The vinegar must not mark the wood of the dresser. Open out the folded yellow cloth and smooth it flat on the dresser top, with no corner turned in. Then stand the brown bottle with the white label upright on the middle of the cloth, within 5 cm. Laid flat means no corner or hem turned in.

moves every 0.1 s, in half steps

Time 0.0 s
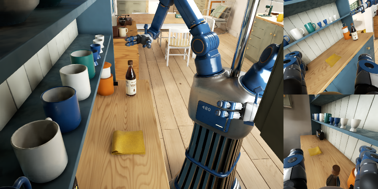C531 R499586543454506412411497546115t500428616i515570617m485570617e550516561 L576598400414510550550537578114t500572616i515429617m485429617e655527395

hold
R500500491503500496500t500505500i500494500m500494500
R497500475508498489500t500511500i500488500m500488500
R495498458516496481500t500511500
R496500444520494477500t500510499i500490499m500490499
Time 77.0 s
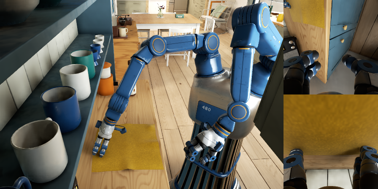C531 R455662424459591492506494400115t500428616i515571617m485569619e516570478 L554642380447582479581557517047t500536616i515466617m485466617e594530428

R480506501
R487506502i500497502
hold
Rt500502500i500497501
hold
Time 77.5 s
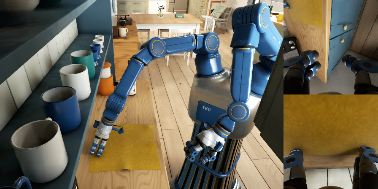C531 R453662424459591491506494400115t500428615i515570618m485569619e516573478 L554642380447582479581557517047t500536616i515466617m485466617e594530428

Rt500503501m500501499
R503494501t500505502i500495500m500496499 L508496498499498498500
R507476501t500506503i500496502m500497501 L520490495498498496500
R512454506t500513504i500491503m500492502 L534482493497496495500
R519438511t500519504i500487504m500487503 L547478491497494495500
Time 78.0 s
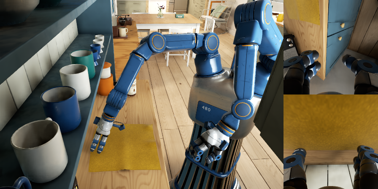C531 R455655424459591491506494400105t500437618i515565619m485564620e516567480 L559639378450583477582554518047t500536616i515466617m485466617e596527429

R521442516507496497500t500499499i500500499m500502498 L550476489497494493500
R520462519518488491500t500495498i500504498m500505498 L550474485496494491500
R520480524524482491500t500500499i500500499m500501499 L552474484496494491500
R521486530529480491500t500495498i500505498m500505498 L555476485496494491500
R525484530529480491500t500502500i500498500m500498500 L556476487496496491500
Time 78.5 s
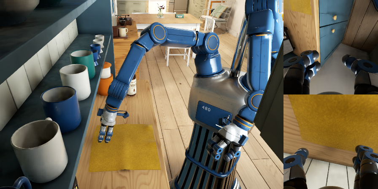C531 R460647431465594505521512403103t500438618i515563619m485564619e516558482 L574632375458586471585549521047t500536616i515466617m485466617e603519430

R525482530528480489500t500494498i500503498m500503498 L557476488497496493500
R524484533528482489500t500499499i500501499m500501499 L556478487497494493500
R524486533529482491500t500495498i500503498m500502498e501494502 L555480485496494491500
R524486533529480491500i500502499 L547482486496494491500
R524484531528480489500 L539484493497496495500
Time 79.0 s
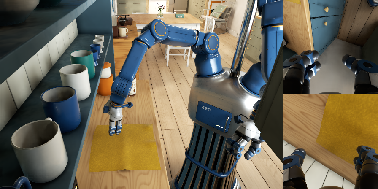C531 R467642439472593524540534415109t500434616i515565617m485565618e517554483 L588627371466588466587543524047t500536616i515466617m485466617e610513430

R524484533531480490500 L524490495498498496500
R525486534529480491500 L508496498499498498500
R526486532529482491500
R526486532529482491500 L501500502
R526486532528480489500
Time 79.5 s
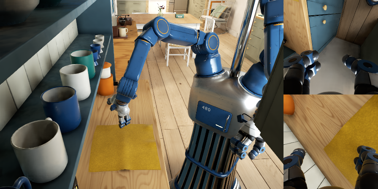C531 R473638447473586544559550437110t500433616i515565617m485565617e519551481 L590626371467588465587542524047t500536616i515466617m485466617e612512431

R526486532528480489500
R527486534529482491500
R525484534529482491500
R525486534529480491500
R524488535529480491500
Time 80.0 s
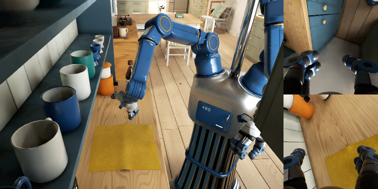C531 R480634456471574560573558464110t500433616i515566617m485566617e521548480 L590626371467588465587542524047t500536616i515466617m485466617e612512431

R524490535528482489500
R524494537528482489500
R525494539529480491500
R526494541529480491500e502496499
R526492545529480491500e499496503
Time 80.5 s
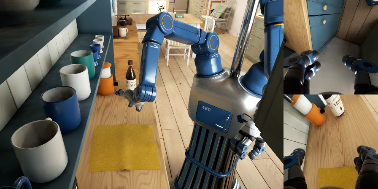C531 R487633466464559572583556495110t500433616i515566617m485566617e522546479 L590626371467588465587542524047t500536616i515466617m485466617e612512431

R528494549529480491500
R530496552528482489500
R529500555528482489500
R527502556529480491500
R528502558529480491500
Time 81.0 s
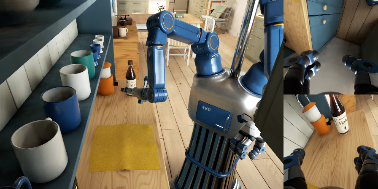C531 R495633481454542578586545526110t500433616i515566617m485566617e523544479 L590626371467588465587542524047t500536616i515466617m485466617e612512431

R528500558529482491500
R528500558529482491500
R526504559528480489500
R524504559528480489500
R524502559529482491500e492520497
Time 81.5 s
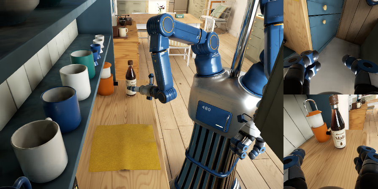C531 R502634497443525578582526552110t500433616i515566617m485566617e523546478 L590626371467588465587542524047t500536616i515466617m485466617e612512431

R523502558527482492500
R525502557528480489500
R525502557529480491500
R522504550525484492500
R516504539519488493500
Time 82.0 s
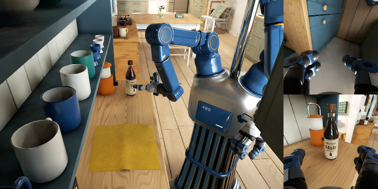C531 R508635512431512571572504569110t500433616i515566617m485566617e522554475 L590626371467588465587542524047t500536616i515466617m485466617e612512431

R509502524511492495500
R504500509
hold
R502500499500500500500
R500500500
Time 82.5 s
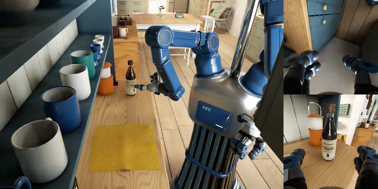C531 R509636514429510570570500571110t500433616i515566617m485566617e521557474 L590626371467588465587542524047t500536616i515466617m485466617e612512431

R490502507
R476506520501498502500
R461512534504498503500e480514523
R449516542504496503500e475518532
R450514544
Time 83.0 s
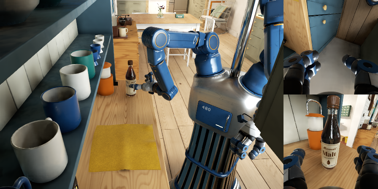C531 R499639522428507569569500572110t500433616i515566617m485566617e518560479 L590626371467588465587542524047t500536616i515466617m485466617e612512431

R458508538
R465502534
R469502533
R473502531
R476502525
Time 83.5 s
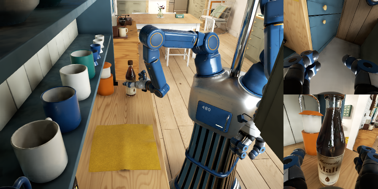C531 R490640530428508569569500573110t500433616i515566617m485566617e514560485 L590626371467588465587542524047t500536616i515466617m485466617e612512431

R485502516
hold
hold
Rt500501500i500499500m500499500
Rt500506500i500494500m500493500
